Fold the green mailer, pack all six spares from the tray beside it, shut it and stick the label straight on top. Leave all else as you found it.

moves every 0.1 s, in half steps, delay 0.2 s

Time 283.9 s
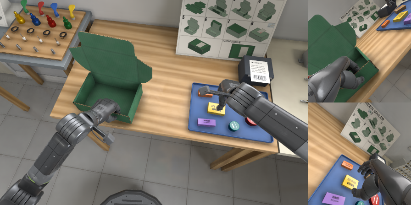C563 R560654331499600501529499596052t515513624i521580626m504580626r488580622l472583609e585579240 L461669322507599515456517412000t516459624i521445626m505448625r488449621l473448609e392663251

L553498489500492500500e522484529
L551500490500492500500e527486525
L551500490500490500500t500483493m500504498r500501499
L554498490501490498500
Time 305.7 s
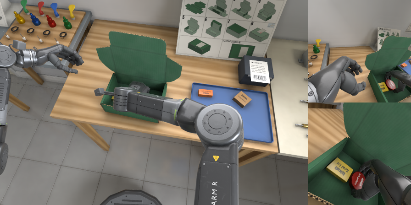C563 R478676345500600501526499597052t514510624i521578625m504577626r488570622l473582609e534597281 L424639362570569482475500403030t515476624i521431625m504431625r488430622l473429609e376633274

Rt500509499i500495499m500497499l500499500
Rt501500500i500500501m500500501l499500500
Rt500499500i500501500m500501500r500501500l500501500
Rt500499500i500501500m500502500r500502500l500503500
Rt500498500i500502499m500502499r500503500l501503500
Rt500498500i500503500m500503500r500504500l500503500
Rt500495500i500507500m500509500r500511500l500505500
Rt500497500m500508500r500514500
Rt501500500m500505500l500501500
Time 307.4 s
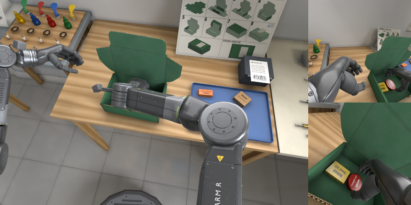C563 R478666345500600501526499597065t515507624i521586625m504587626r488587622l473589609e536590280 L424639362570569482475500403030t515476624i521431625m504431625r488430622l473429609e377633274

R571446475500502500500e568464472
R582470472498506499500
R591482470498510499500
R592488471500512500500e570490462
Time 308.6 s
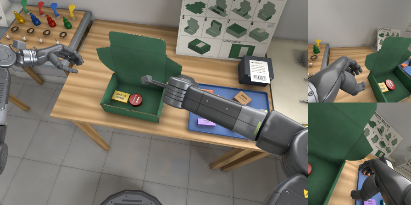C563 R526653336500600501545499589065t515507624i521586625m504587626r488587622l473589609e571584259 L424639362570569482475500403030t515476624i521431625m504431625r488430622l473429609e377633274

R597502501501520498500
R594504501500520500500
R595510504500518500500e521504475
R592510505500518500500
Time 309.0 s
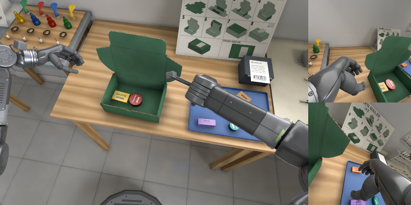C563 R545654336500600501556499583065t515507624i521586625m504587626r488587622l473589609e578585252 L425639362570569482475500403030t515476624i521431625m504431625r488430622l473429609e376633274

R593510503501518498500
R593512503498520499500
R594510509500518500500
R598512514500518500500
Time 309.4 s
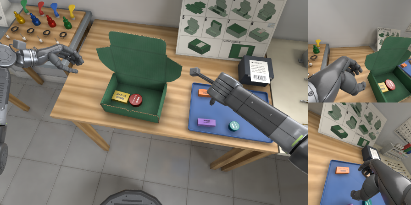C563 R564657337500600501566499575065t515507624i521586625m504587626r488587622l473589609e581586248 L425639362570569482475500403030t515476624i521431625m504431625r488430622l473429609e377633274

R602516516501516498500e500512504
R592522516501516498500
R574530519501514498500
R547544516501510498500
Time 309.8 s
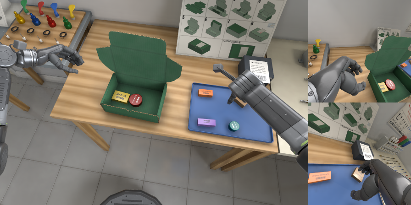C563 R583660339500600500575500567065t515507624i521586625m504587626r488587622l473589609e581589248 L425639362570569482475500403030t515476624i521431625m504431625r488430622l473429609e377633274

R526558512501506498500
R510558507
R502542501
R497524498
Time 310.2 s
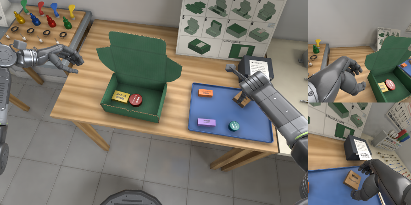C563 R592668342500600500578500562065t515507624i521586625m504587626r488587622l473589609e579593251 L425639362570570482475500403030t515476624i521431625m504431625r488430622l473429609e376633274

R498512496
R498506499
hold
R498498499
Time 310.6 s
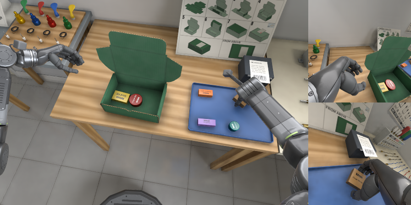C563 R593675343500600501579499562065t515507624i521586625m504587626r488587622l473589609e578597253 L425639362570569482475500403030t515476624i521431625m504431625r488430622l473429609e376633274

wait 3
Rt500502500i500497500m500497500r500497500l500497500
Rt500505500i500495500m500495500r500495500l500495500
Ri500495500m500495500l500495500
Rt500504500i500495500m500494500r500495500l500495500
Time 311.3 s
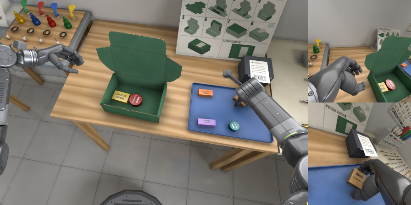C563 R593676343501600501579499562062t515508625i521585625m504586626r488586622l473587609e578597253 L425639362570569482475500403030t515476624i521431625m504431625r488430622l473429609e376633274

Rt500504500i500495500m500494500r500495500l500495500
Rt500504500i500495500m500494500r500495500l500495500
Rt500504500i500495500m500494500r500495500l500496500
Rt500499500i500495500m500494500r500495500l500495500
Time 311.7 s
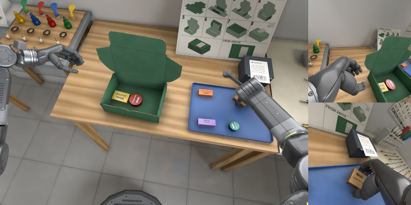C563 R593676343501600501579499562050t515513625i521578625m504578626r488579622l473580609e578597253 L425639362570569482475500403030t515476624i521431625m504431625r488430622l473429609e376633274

Rt500503500i500499500m500499499r500494500l500495500
Rt500511499i500497500m500499499
Rt501519497i500495499m500498499r500498499
Rt501519497i500493499m500496499r500497499
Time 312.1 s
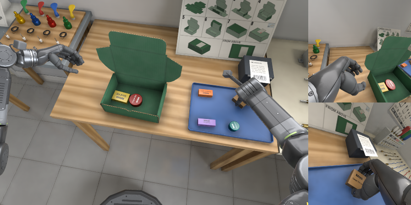C563 R593676343501600501579499562048t515512625i521575626m504575626r488574622l473574609e578597253 L425639362570569482475500403030t515476624i521431625m504431625r488430622l473429609e376633274

Rt500519497i500490498m501493499l500498500
Rr500497499
hold
hold
